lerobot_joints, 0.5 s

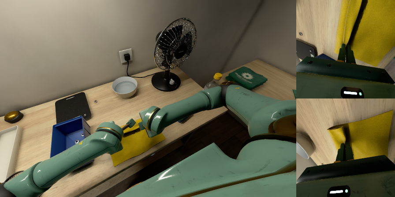R joints 55 41 -89 130 61 -109 34, 362 -135 38, 43 0 -90, -90 0 -43, 4. L joints 45 16 -78 118 67 -131 40, 364 20 43, 42 0 -91, -91 0 -42, 4. Torso joints 402. Base. Head -25 50. Camera 115 -33 555, 58 -27 -77, -42 -91 0
{"right_j1.pos": 55.3, "right_j2.pos": 40.8, "right_j3.pos": -89.0, "right_j4.pos": 130.5, "right_j5.pos": 61.3, "right_j6.pos": -109.2, "right_j7.pos": 34.2, "right_grip.pos": 3, "left_j1.pos": 44.8, "left_j2.pos": 16.3, "left_j3.pos": -77.7, "left_j4.pos": 117.6, "left_j5.pos": 67.1, "left_j6.pos": -131.3, "left_j7.pos": 40.4, "left_grip.pos": 4, "t1.pos": 402.4, "forward.pos": 0.0, "left.pos": 0.0, "turn_left.pos": 0.0, "pan.pos": -25.0, "tilt.pos": 49.9}

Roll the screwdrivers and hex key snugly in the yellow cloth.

{"right_j1.pos": 55.3, "right_j2.pos": 40.8, "right_j3.pos": -89.0, "right_j4.pos": 130.5, "right_j5.pos": 61.3, "right_j6.pos": -109.3, "right_j7.pos": 34.2, "right_grip.pos": 0, "left_j1.pos": 44.8, "left_j2.pos": 16.3, "left_j3.pos": -77.8, "left_j4.pos": 117.6, "left_j5.pos": 67.0, "left_j6.pos": -131.4, "left_j7.pos": 40.5, "left_grip.pos": 0, "t1.pos": 402.4, "forward.pos": 0.0, "left.pos": -0.1, "turn_left.pos": 0.0, "pan.pos": -25.0, "tilt.pos": 49.9}
